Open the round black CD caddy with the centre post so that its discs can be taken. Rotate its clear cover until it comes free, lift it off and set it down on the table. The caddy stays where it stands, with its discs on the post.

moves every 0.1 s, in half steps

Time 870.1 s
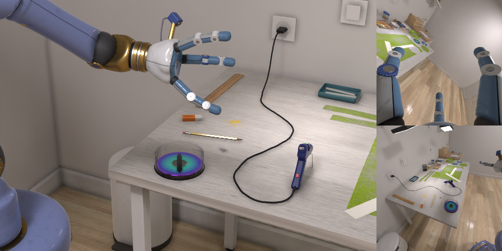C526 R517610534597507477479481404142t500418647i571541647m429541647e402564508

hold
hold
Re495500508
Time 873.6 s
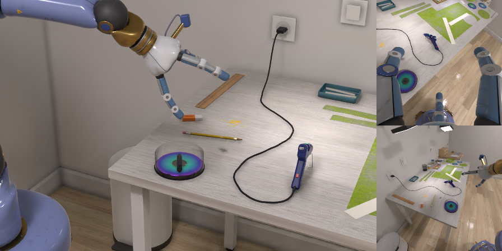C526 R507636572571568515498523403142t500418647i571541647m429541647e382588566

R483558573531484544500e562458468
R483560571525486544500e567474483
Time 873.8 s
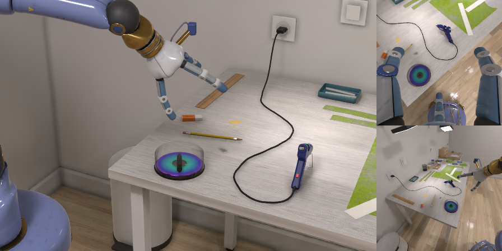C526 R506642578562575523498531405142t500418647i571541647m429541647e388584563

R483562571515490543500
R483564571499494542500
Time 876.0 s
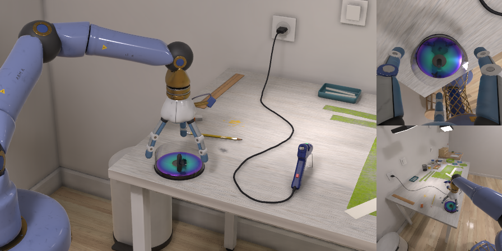C526 R495698605500600500486500401142t500418647i571541647m429541647e418615585

R500542500
R500530500
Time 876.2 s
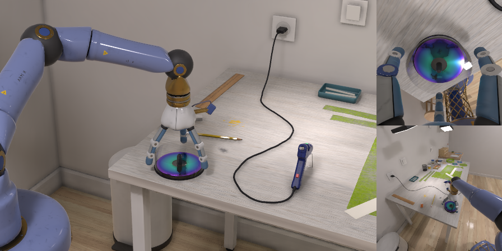C526 R495702605500600500486500401142t500418647i571541647m429541647e419617586

R500520500
R500510500
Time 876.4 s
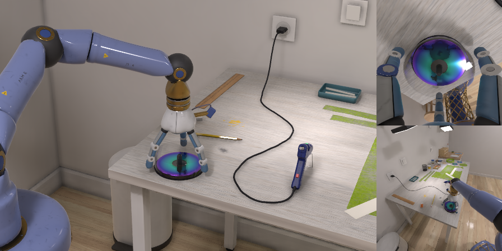C526 R495704605500600500486500401142t500418647i571541647m429541647e419618587

hold
hold
R500500498t500506500i495497500m505497500
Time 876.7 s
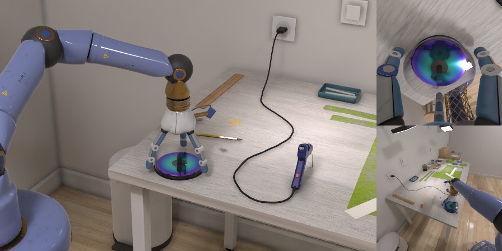C526 R495704605500600500486500401142t500418647i571541647m429541647e419619587

Rt500511500i490494500m510494500
Rt500511500i490494500m510494500
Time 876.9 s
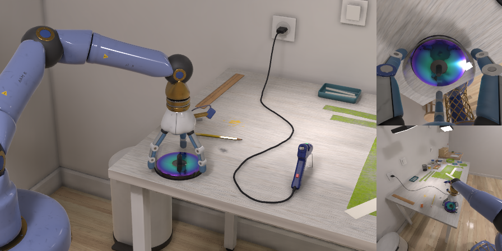C526 R495704605500600500486500401131t500426647i564537647m436537647e419619587

Rt500503501i497498501m503498501
Rt500511503i484491504m515491504
